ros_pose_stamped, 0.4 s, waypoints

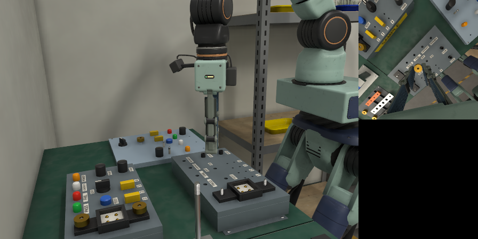R 444 134 114, 0 -1 -100, -51 -86 1, 24. Base. Camera 713 704 348, -31 -91 -28, -94 33 -3
pose: {position: {x: 0.4439, y: 0.1342, z: 0.1140}, orientation: {x: 0.964, y: -0.265, z: 0.000, w: 0.004}}
gripper: {position: 0.0243}
base: {forward: 0.0000, left: 0.0000, turn_left: 0.000}

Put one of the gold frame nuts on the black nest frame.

pose: {position: {x: 0.4632, y: 0.2145, z: 0.1025}, orientation: {x: 0.999, y: 0.048, z: 0.002, w: 0.000}}
gripper: {position: 0.0000}
base: {forward: -0.0001, left: 0.0001, turn_left: 0.000}
